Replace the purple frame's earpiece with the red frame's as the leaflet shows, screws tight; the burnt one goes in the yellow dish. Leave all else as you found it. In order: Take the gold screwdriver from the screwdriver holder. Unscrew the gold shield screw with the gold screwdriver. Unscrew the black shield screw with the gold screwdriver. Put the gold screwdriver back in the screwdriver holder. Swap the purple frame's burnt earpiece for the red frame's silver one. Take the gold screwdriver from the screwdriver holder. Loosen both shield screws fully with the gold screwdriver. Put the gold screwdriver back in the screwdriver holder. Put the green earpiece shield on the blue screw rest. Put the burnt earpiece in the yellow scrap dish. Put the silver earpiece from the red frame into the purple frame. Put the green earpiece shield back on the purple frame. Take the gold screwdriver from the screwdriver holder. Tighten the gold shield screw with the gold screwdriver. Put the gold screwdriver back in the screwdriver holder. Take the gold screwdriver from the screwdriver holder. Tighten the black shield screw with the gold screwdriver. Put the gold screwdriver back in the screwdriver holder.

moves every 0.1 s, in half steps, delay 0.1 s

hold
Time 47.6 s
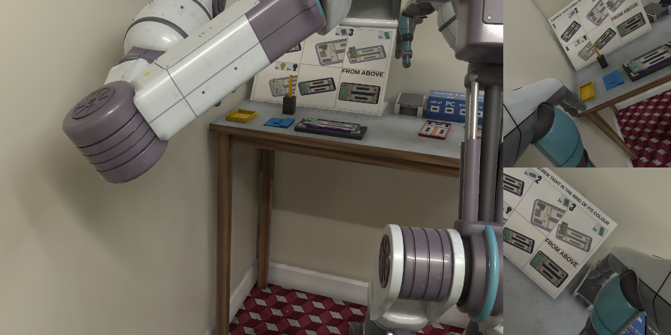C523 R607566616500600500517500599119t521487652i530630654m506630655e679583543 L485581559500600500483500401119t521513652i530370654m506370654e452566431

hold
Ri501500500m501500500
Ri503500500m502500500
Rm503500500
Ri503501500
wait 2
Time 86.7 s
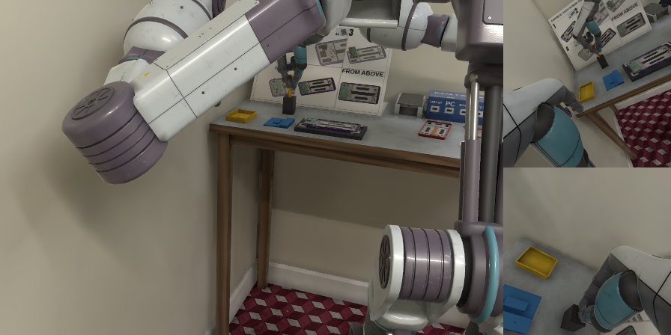C523 R531591638500600499414500551000t520546653i527557651m509556579e653547571 L485581559500600500483500401085t521514652i522371653m508446593e452566431

Rt502487500i496526503m500501509
Rt501482501i495531504m500499512
Rt501484501i495530503
Ri498512500
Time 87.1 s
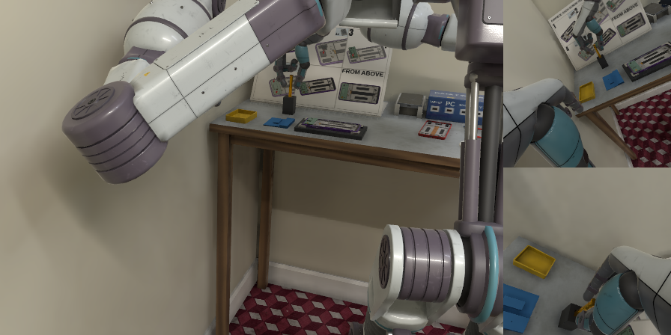C523 R532591639500600500414500552016t521533653i523583655m509555590e653547571 L485581559500600500483500401085t521514652i522371653m508446593e452566431

Ri499503500
Ri500499500
hold
hold
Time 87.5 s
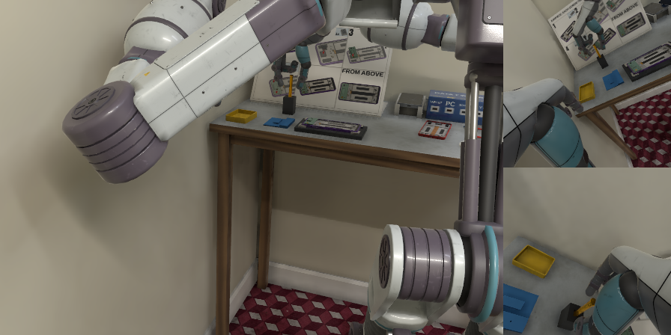C523 R532591639500600500414500551024t521527654i522589655m509554592e653547571 L485581559500600500483500401085t521514652i522371653m508446593e452566431

hold
hold
hold
hold
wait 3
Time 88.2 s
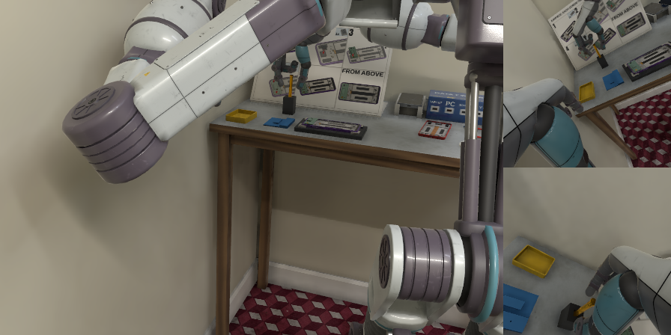C523 R532591640500600500414500551024t521527654i522589655m509554592e653547571 L485581559500600500483500401085t521514652i522371653m508446593e452566431

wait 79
R497496493507498497500
R495494489515496493500
R493490485517496490500
R494490484518496488500
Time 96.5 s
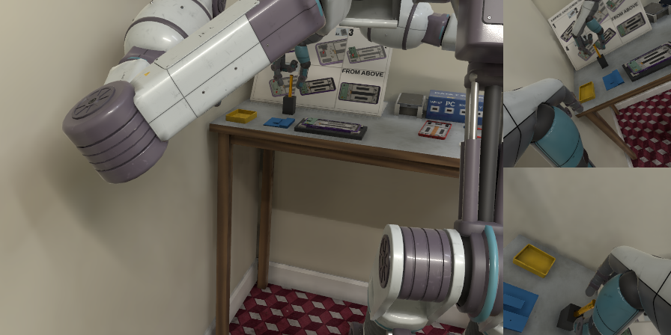C523 R531590639502600505413500550024t521527654i522589655m509554592e653546572 L485581559500600500483500401085t521514652i522371653m508446593e452566431

R493490483521494488500e505480506
R494494481522494489500
R495496482524496487500
R495500479524496487500
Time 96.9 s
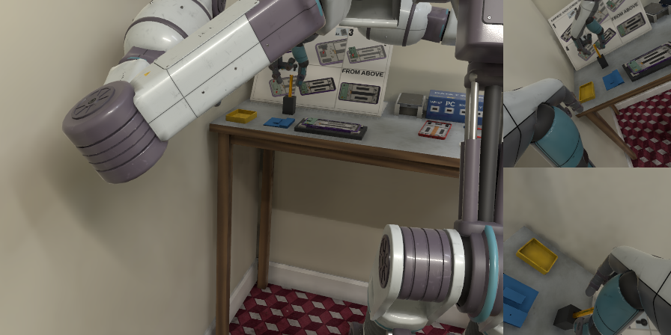C523 R530588636510597520412500547024t521527654i522589655m509554592e654543573 L485581559500600500483500401085t521514652i522371653m508446593e452566431

R494500481526494487500
R493502483526494487500
R493504483526494487500
R493502483528496485500
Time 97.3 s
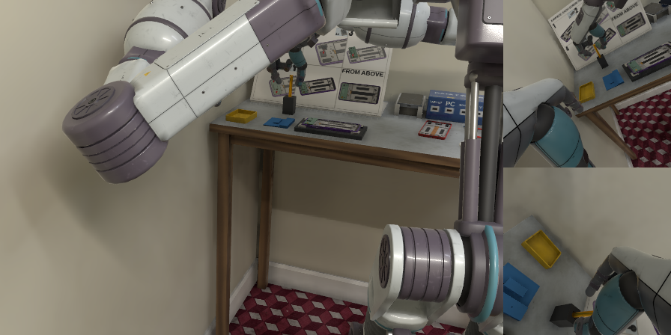C523 R529588632518590539410499544024t521527654i522589655m509554592e654542573 L485581559500600500483500401085t521514652i522371653m508446593e452566431

R494502484528496485500e491490503
R493504485528494488500
R495506487527494489500
R496510488525494488500e492522494
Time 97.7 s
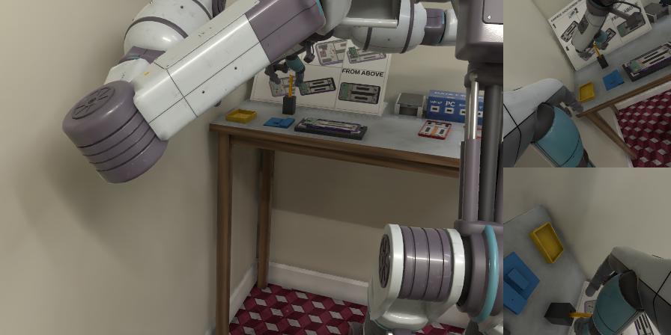C523 R528588630525578557408500540024t521527654i522589655m509554592e652541574 L485581559500600500483500401085t521514652i522371653m508446593e452566431

R496508488525494488500e490542486
R496512488524496490500e492554480
R496510492523496492500e493552478
R497514493523496492500
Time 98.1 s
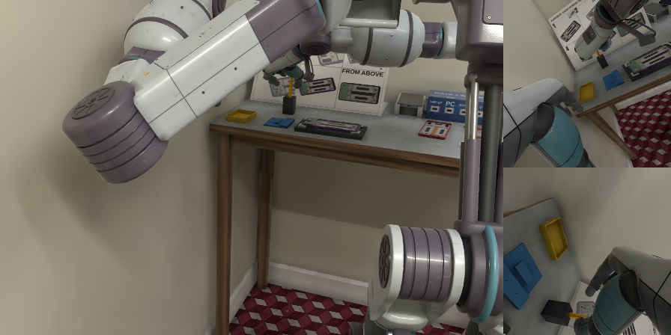C523 R528589628528564571407500536024t521527654i522589655m509554592e651548571 L485581559500600500483500401085t521514652i522371653m508446593e452566431

R499514494520496492500e498528486
R500512497517496493500e499528487
hold
R501504498
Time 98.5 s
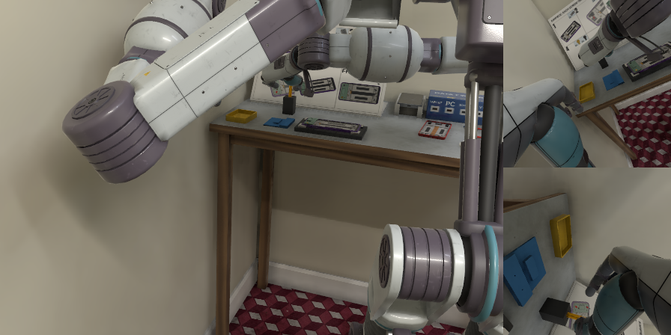C523 R527591627529552581406500533024t521527654i522589655m509554592e650555568 L485581559500600500483500401085t521514652i522371653m508446593e452566431

hold
hold
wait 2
Rt500495501i501507502m499501506
Rt500482502i502516502m498505527
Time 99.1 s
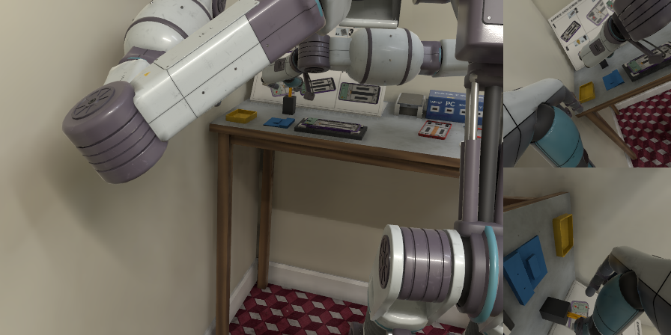C523 R527592627529551581406500533024t521527654i522589655m509554592e650556568 L485581559500600500483500401085t521514652i522371653m508446593e452566431

Rt500469500i505531500m498532552
Rt500467498i507532498m500559552
Rt500477496i506519498m502569531
Rt500488497i507509498m502540509
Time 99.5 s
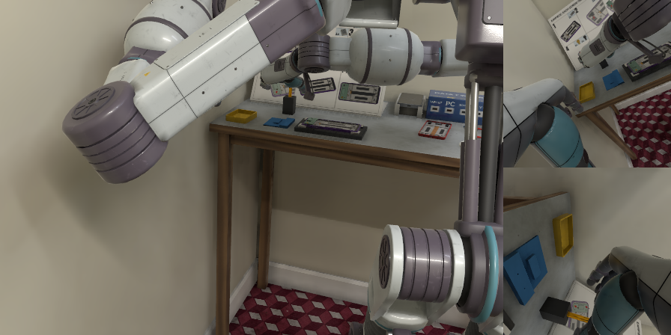C523 R527592627529551581406500533083t521498654i527620656m507584645e650556568 L485581559500600500483500401085t521514652i522371653m508446593e452566431

Rt500495499i504504499m501521500
hold
Rm500505500
hold
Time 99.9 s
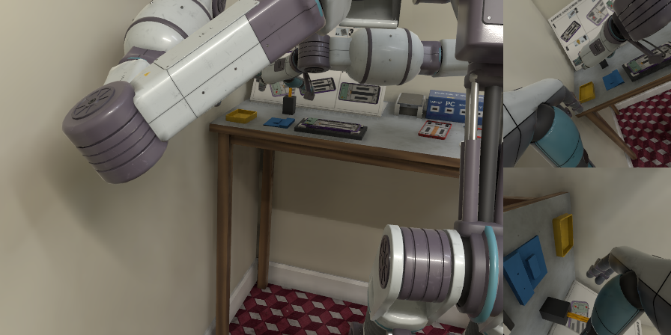C523 R527592627529551581406500533119t521486652i533630654m509629654e650556568 L485581559500600500483500401085t521514652i522371653m508446593e452566431

hold
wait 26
R500500503t500501500i500496501m500498500e500512493
R501500506t500505501i500492501m500495500e501522488
R503502507t500508501i500490501m500492500e502524487
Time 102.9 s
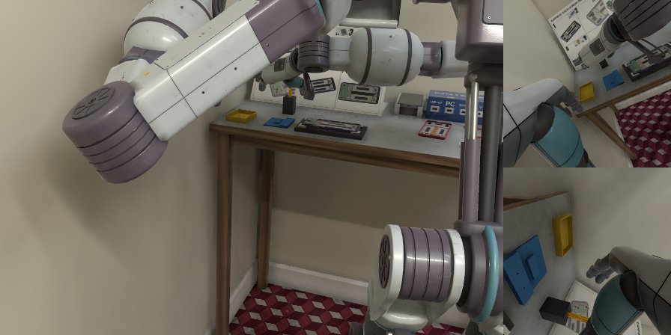C523 R527592627529551581406500533119t521487652i533627654m509629654e650557567 L485581559500600500483500401085t521514652i522371653m508446593e452566431

R504502508t500510501i500490500m500490500e504522488
R506502509t500510501i500490500m500489500
R505502511t500510500i501490500m500489500
R505502511t500510500i501490500m500489500
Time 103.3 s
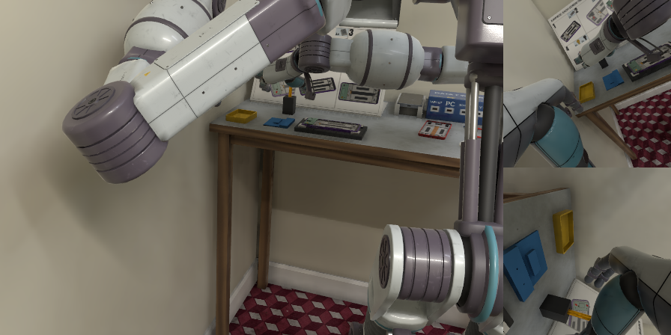C523 R528592629529551581406500533096t521499653i533613655m509617654e651561565 L485581559500600500483500401085t521514652i522371653m508446593e452566431

R503502509t500511500i500490500m500490500
R505502511t500511500i500489500m500489500
R505502511t500511500i500489500m500489500
R505502511t500510500i500489500m500489500
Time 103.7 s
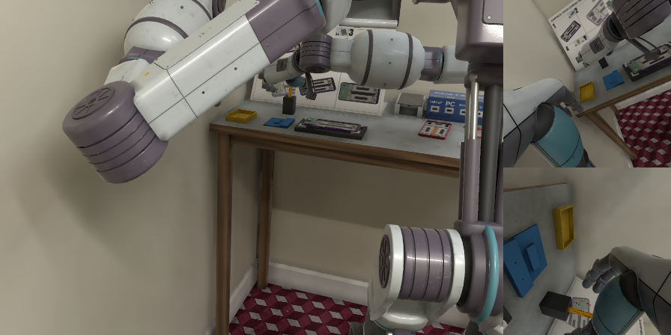C523 R529592632529551581406500533068t521512653i534600655m509603654e651561565 L485581559500600500483500401085t521514652i522371653m508446593e452566431

R505500511t500510500i500489500m500489500
R504500512t500509500i500489500m500489500
R504502512t500509500i500494500m500489500
R505502511t500510500i500496500m500495500
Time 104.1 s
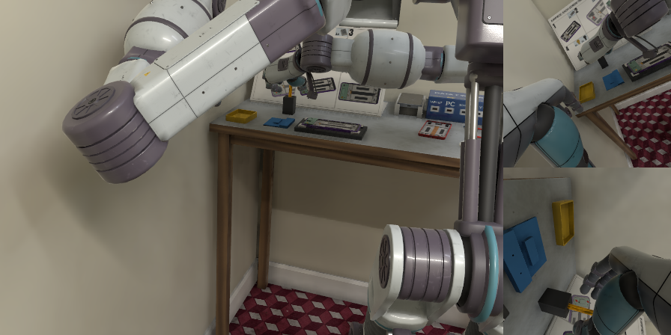C523 R530593634529551581406500533043t521524653i534586655m509589654e652561565 L485581559500600500483500401085t521514652i522371653m508446593e452566431

R505502511t500503500m500496500
R503500509t500504500
R503500509t500502499i500498499
R503500509t500506499i499496499m500497499
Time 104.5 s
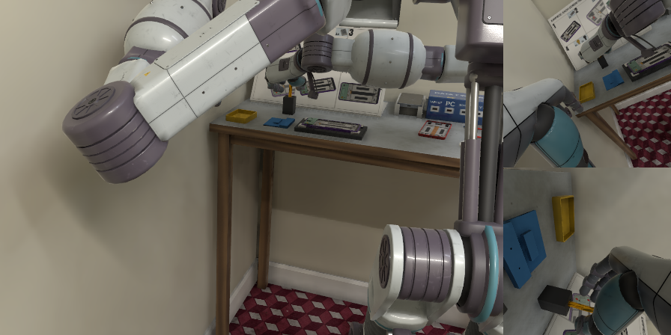C523 R531593636529551581406500533032t521531653i534584655m509583654e652560565 L485581559500600500483500401085t521514652i522371653m508446593e452566431

Rt500501500i499500500m501500500
R500500503i500501500
hold
Rm500501500
hold
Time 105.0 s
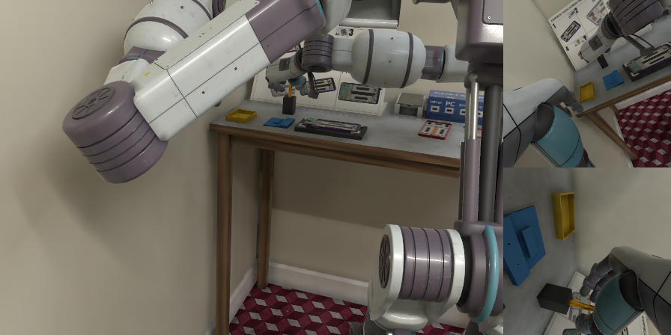C523 R531593637529551581406500533030t521533653i533583654m509583654e652560565 L485581559500600500483500401085t521514652i522371653m508446593e452566431

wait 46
Rt500501500i500501500
Rt500504500i500497500m500496500
Rt500505500m500495500
Rt500505500i500496500m500495500
Rt500504500i500496500m500495500
Rt500504500i500496500m500495500
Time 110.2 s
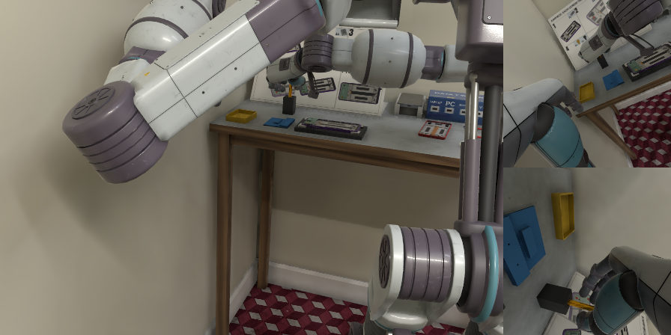C523 R531593637529551581406500533021t522537653i534580654m509579654e652560565 L485581559500600500483500401085t521514652i522371653m508446593e452566431

Rt500504500i500496500m500495500
Rt500504500i500496500m500495500
Rt500504500i500496500m500495500
Rt500504500i500496500m500495500
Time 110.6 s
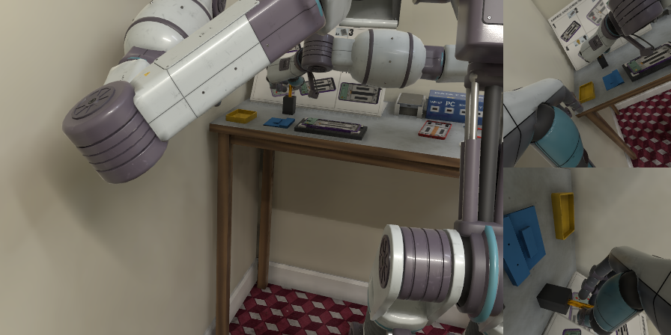C523 R531593637529551581406500533011t522542653i534575654m509573654e652560565 L485581559500600500483500401085t521514652i522371653m508446593e452566431

Rt500504500i500496500m500495500
Rt499500500i500496500m500499500
Ri500495500
Rt500506498i500499499m499496498
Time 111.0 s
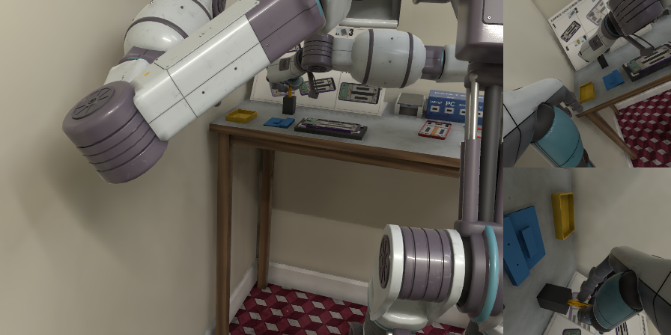C523 R531593637529551581406500533005t522544654i534571655m510569655e652560565 L485581559500600500483500401085t521514652i522371653m508446593e452566431

Rt501514496i499497498m499493497
Rt502518495i499496498m499492497
Rt501514496m500494498
Rm499493497
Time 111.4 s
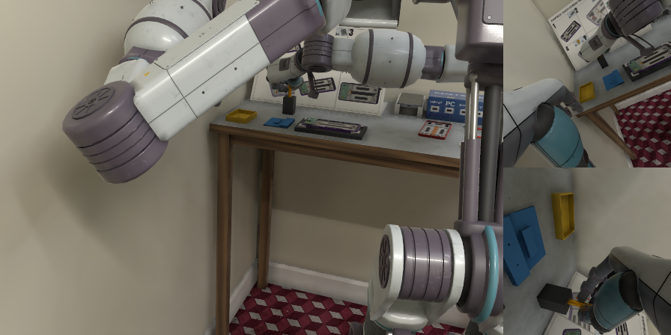C523 R531593637529551581406500533003t522546653i534570654m509568655e652560565 L485581559500600500483500401085t521514652i522371653m508446593e452566431

Ri498494498
hold
hold
Rt501514495m500492496
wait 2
Ri499493497
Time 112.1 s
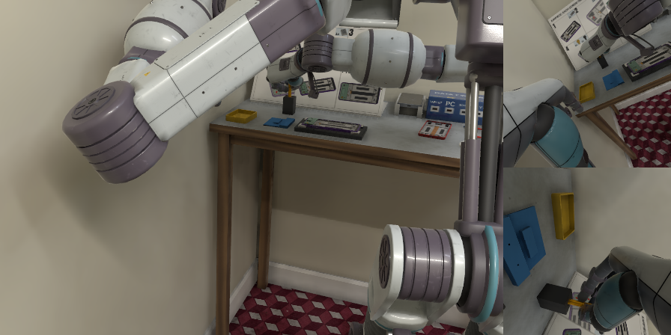C523 R531593637529551581406500533002t522547653i533571654m509568655e653560565 L485581559500600500483500401085t521514652i522371653m508446593e452566431

hold
Rt501515495
Rm499492496
hold
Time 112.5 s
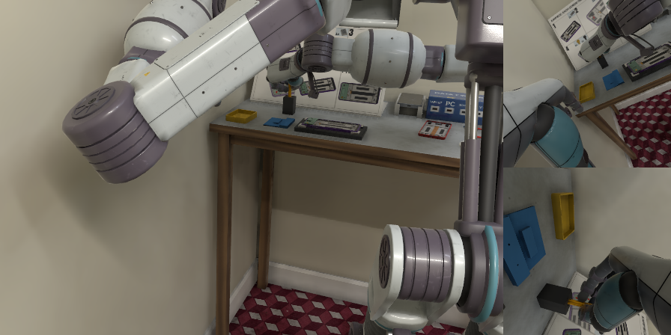C523 R531593637529551581406500533002t521547653i533570654m509568655e652560565 L485581559500600500483500401085t521514652i522371653m508446593e452566431

Rt502516495i499493498
Rm499491496
hold
Rt501517494i498492497
Rm499491495
hold
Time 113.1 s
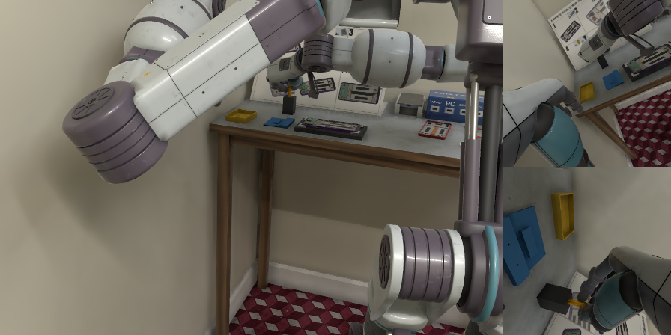C523 R531593637529551581406500533002t522547653i533570654m509568655e652560565 L485581559500600500483500401085t521514652i522371653m508446593e452566431

hold
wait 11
R502496501
R500490500
R500486500
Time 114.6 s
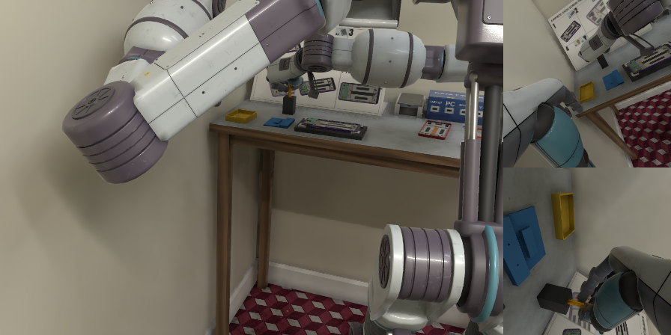C523 R531593637529551581406500533002t522547653i533570654m509568655e653560565 L485581559500600500483500401085t521514652i522371653m508446593e452566431

R500484500
R502482501
R502484501e503486507
R500486500
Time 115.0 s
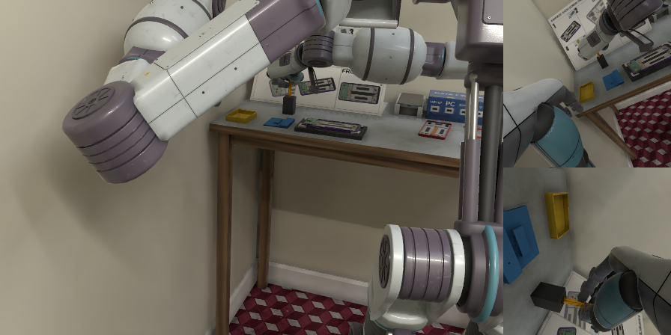C523 R531589637529551581406500533002t522547653i533570654m509568655e653559566 L485581559500600500483500401085t521514652i522371653m508446593e452566431

R500486500
R500486500
R500488500
R500494500
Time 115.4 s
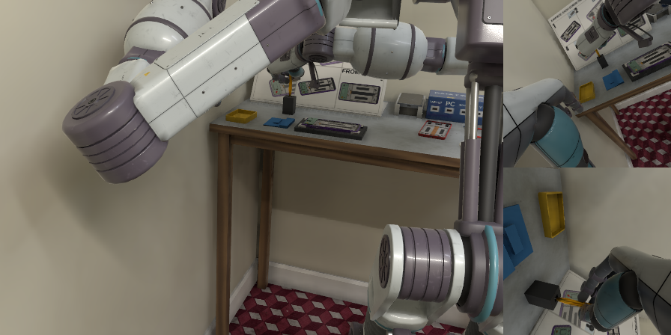C523 R531586637529551581406500533002t522547653i533570654m509567654e653557567 L485581559500600500483500401085t521514652i522371653m508446593e452566431

hold
hold
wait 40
Rt501516495i499492497
hold
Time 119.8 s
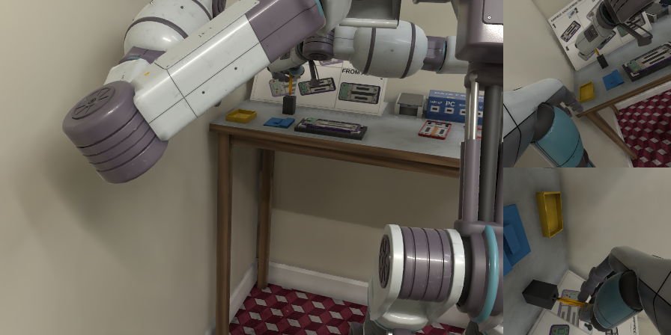C523 R531585637529551581406500533002t522547653i533570654m509567654e653556567 L485581559500600500483500401085t521514652i522371653m508446593e452566431

hold
hold
hold
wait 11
R500496500 L500506510507500500500t500499500i499508502
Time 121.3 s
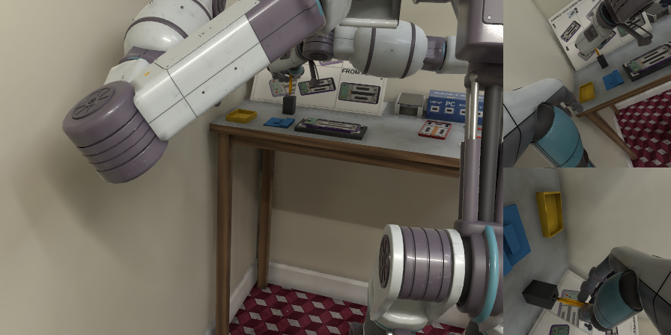C523 R531585637529551581406500533002t522547653i534570654m509567654e653556567 L485581559500600500483500401085t521514652i522371653m508446593e452566431

R500494500 L502514521516500499500t500495501i499512502
R500492500 L503520527521500498500t500492501i500514501
R500490500 L501522530526500498500t500491501i500512500
R499488502 L504524532527500499500t500490500i500510500
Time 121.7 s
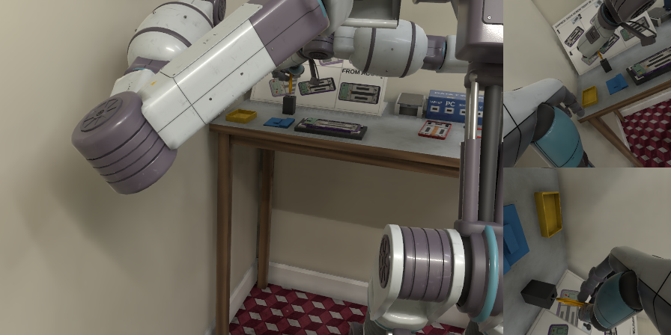C523 R531584637529551581406500533002t522547653i534570654m509567654e653556567 L485584563501600509483509402074t522509653i521383655m508446593e456571429

R500488503 L505524535528500498500t500490500i500510499
R502488501 L504524537530500499500t500489500i501510493
R502488501 L504526537531500497500t500489500i502510487
R500488500 L505528538531500497500t500490497i503509483
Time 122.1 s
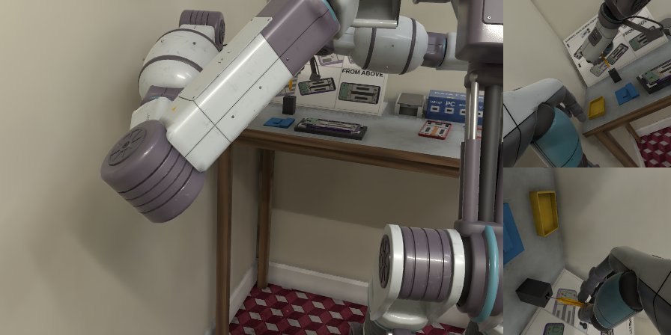C523 R531582638529551581406500533002t522547653i534570654m509567654e653555568 L486589572502596529483529406054t522496653i522398652m508446593e467580425

R500488500 L505528538531500497500t501490491i502509488
R498490499i498491497m499495498 L505528535530500499500t502489483i502509494
R498490499t501505498i499498500m500498500 L503528534530500499500t502491484i501506499
R500490500 L503526534528500498500t501491489
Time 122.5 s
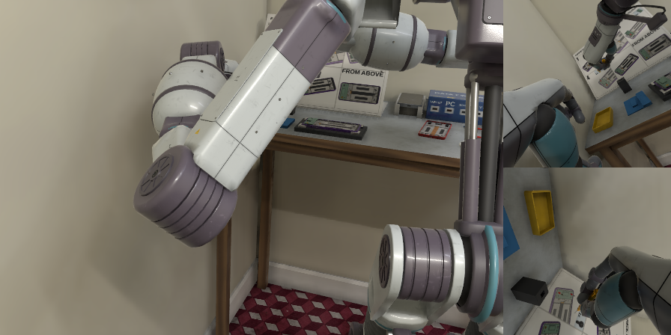C523 R532579638529551581406500533000t522556651i533565652m508562651e653554568 L487594581503587549484549414033t523481644i525410635m508446593e478588422

R500490500t501503499i500499500 L504526532526500498500t500491496i500504500e517510497
R500492500 L503524527523500499500t500498501i500502499e506502499
R498492499t500504499 L502520521520500499500t500498501i501507498m500500497
Rm500498499 L501510513513500499500t500503499i500501500m500499500
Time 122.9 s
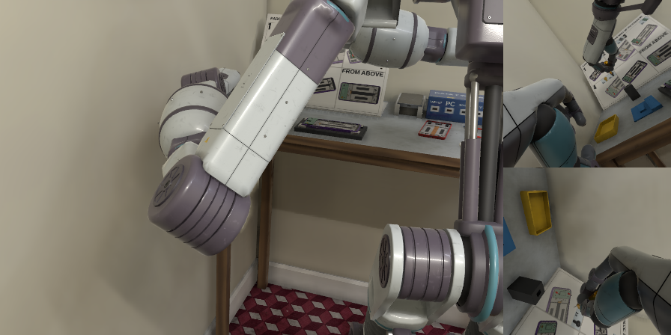C523 R531577638529551581406500533000t523556651i533565653m509562652e653553569 L488599589504575566484565426021t524472635i525416635m508446593e482590422

Lt500499498
Lt500496499m500500501
Rm500497499 Lt500495499i500504499m500500499
Lt500499500i500499500m500501500
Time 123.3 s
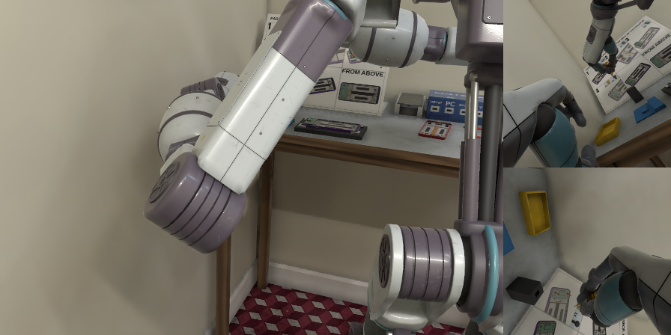C523 R531577637529551581406500533000t523556651i533565653m509562652e653553569 L488600590504573568484568429020t524471633i526417635m508445593e481589422

R501500498i499498499 Lt500498500i500499500
Lm500500501
R502498494497500500500
R501496491
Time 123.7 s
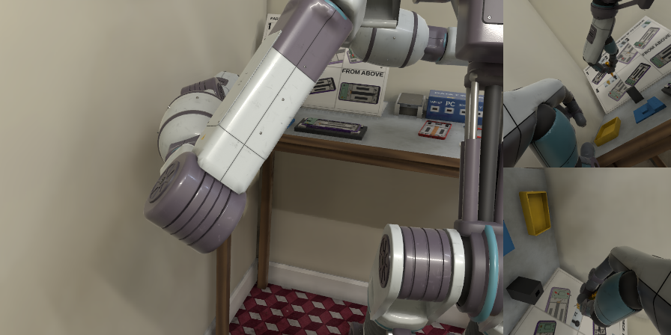C523 R531577637529551581406500533000t523556651i533565653m509562653e653553569 L488600590505573568484568429016t524468633i526417635m508446593e481589422

R500496490496502502500e500494503
R501496488494502501500
R500496486492500501500
R499498484492502501500
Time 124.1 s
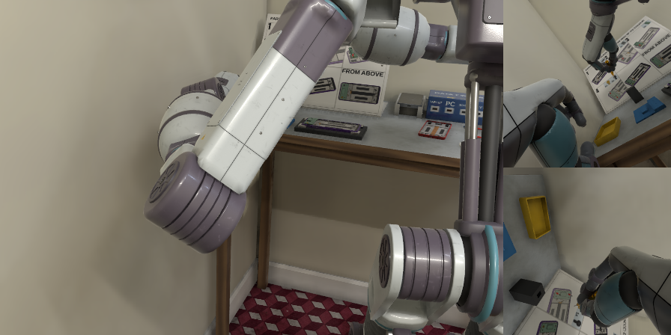C523 R532576635529553580406500534000t523556651i533565653m509562652e653552569 L488600590505573568484568429015t524467633i526417635m508446593e481589422

R500500486492502501500
R500502483489502502500
R500502483488502504500
R500504483488502504500
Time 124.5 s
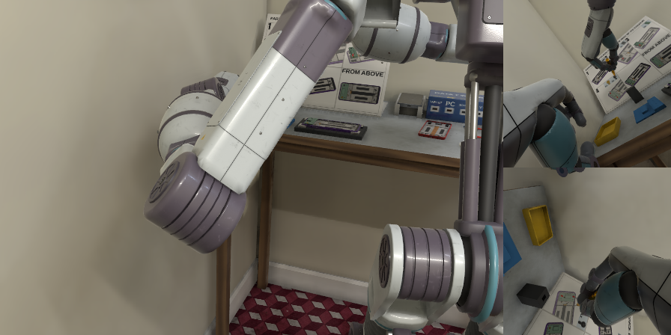C523 R532576631529559575406501535000t523556651i533565653m509562652e653552569 L488600590505573568484568429015t524467633i526417635m508446593e481589422

R501504484488502504500
R500504486486504502500
R500506486486504502500
R501506488485502504500
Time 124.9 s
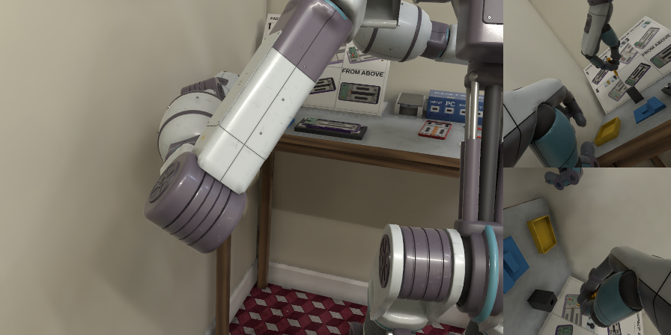C523 R532578627529568568407503537000t523556651i533565653m509561652e652554568 L488600590504573568484568428015t524467633i526417635m508446593e481589422

R501504491485502504500
R502502494483504503500e498496503
R501504498483504503500e500486507
R500504503482504505500t500505498e501480508
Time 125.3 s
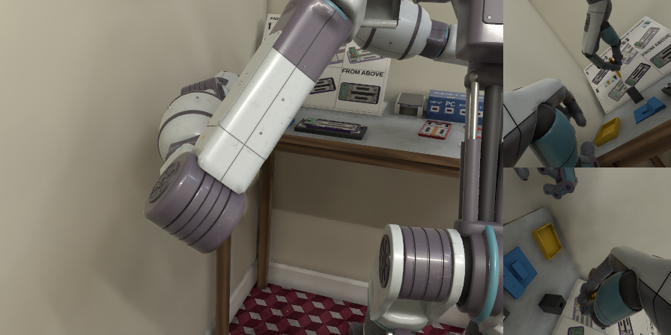C523 R532579625528575560407504538000t523556651i533565653m509561652e652554568 L488600590504573568484568428015t524467633i526417635m508446593e481589422

R501504506482502505500e503478509
R503502507482502505500e503478509
R503500509482504505500t500506498i500497500m499497499
R502500514482504505500t500507497i499497499e502472511 L500500500
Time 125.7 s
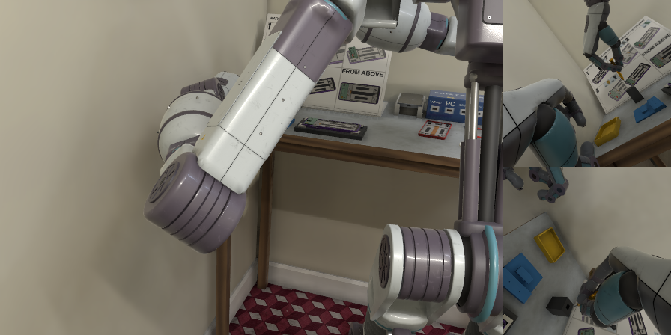C523 R532580626527584548408507539000t523556651i533565653m509561652e652549570 L488600590504573568484568429015t524467633i526417635m508446593e481589422

R502500514482502505500t500508497i499496498m499496498e506458516
R503494517482504505500i499496498e502464514
R501496516479504505500t501509496i499495498m500496498e501468513
R501494516479502505500t501506498i499497499m500497499e502458514
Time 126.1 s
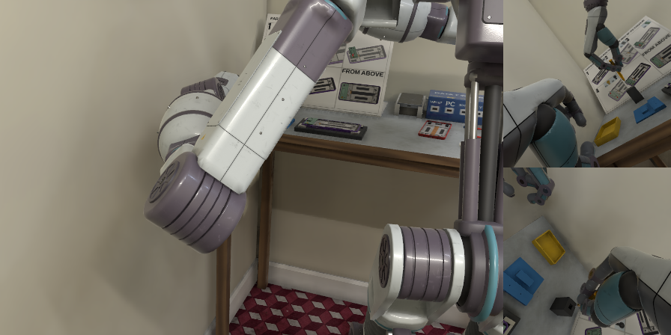C523 R533580628525590535409509541000t522557651i533565653m508561652e653541574 L488600590504573568484568428015t524467633i526417635m508446593e481589422

R503492517482502505500t500504498m500498499e504450515
R503492517482504505500t500506498m500497499e502450514
R503496517481504506500t501508496i499495498m500496498e502454511
R503492517481504506500t501509496e500454510
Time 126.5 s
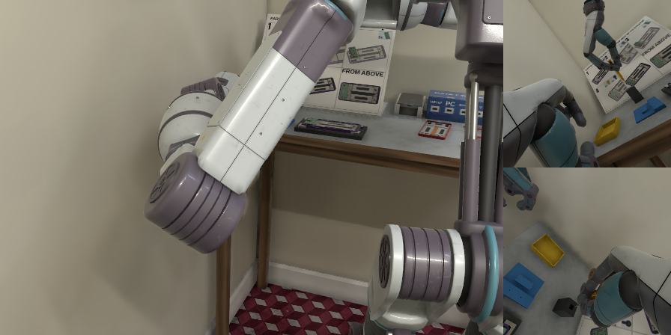C523 R533579631523595522410512541000t522557651i533565653m508561652e653531577 L488600590504573568484568428015t524467633i526417635m508446593e481589422

R503494517482504505500e497466508
R504498515482502505500e494478505
R503496517482502505500e494482505
R503494517484504506500e492482504
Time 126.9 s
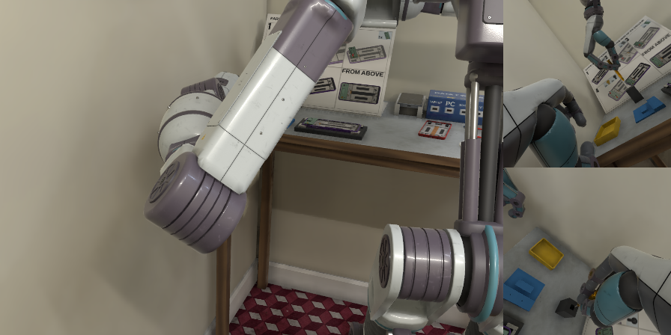C523 R534578633520597510410515541000t523557650i533565653m509560652e652526578 L488600590504573568484568428015t524467633i526417635m508446593e481589422

R502500514485504504500e491486503
R504496515485502504500e491484503
R505502513485502504500e491488503
R504500512485502504500
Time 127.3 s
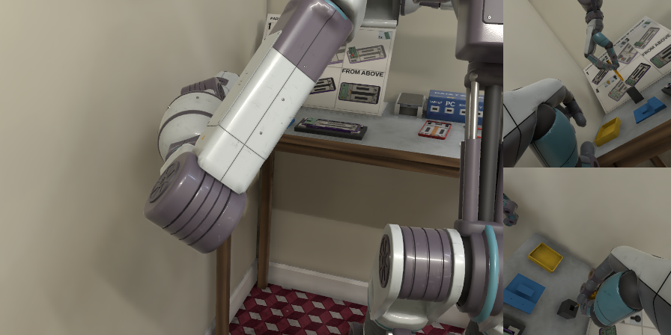C523 R534578636517598498411517541000t523557650i533565653m509560652e650522578 L488600590504573568484568428015t524467633i526417635m508446593e481589422

R500498507e493492503
hold
hold
hold
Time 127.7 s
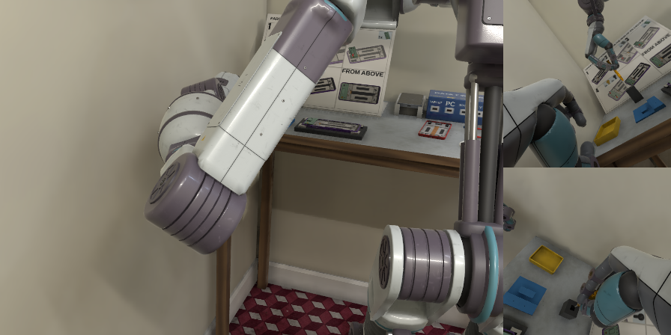C523 R534578638516598491411518541000t523557650i533565653m509560652e649520579 L488600590504573568484568428015t524467633i526417635m508446593e481590422

R503498495500510500500
R504498491500518500500
R502498490500522500500
R501498488500522500500
